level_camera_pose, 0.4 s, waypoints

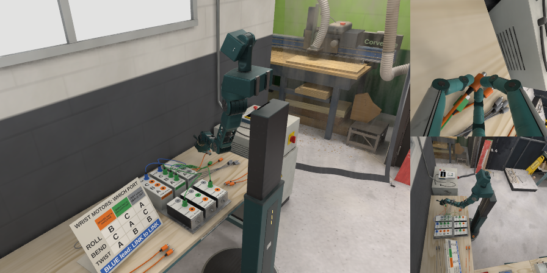R -7 1175 1926, 34 76 55, 94 -32 -14, 16, tips 0 -19 152, 11 6 149, -15 9 152. Base. Camera 1252, -1 48 88, 100 2 0
R498794731534576555594468486016t500500500i500500500m500500500 B500500500

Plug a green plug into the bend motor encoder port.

R493798734528576558595468496000t500508497i498499499m508495496
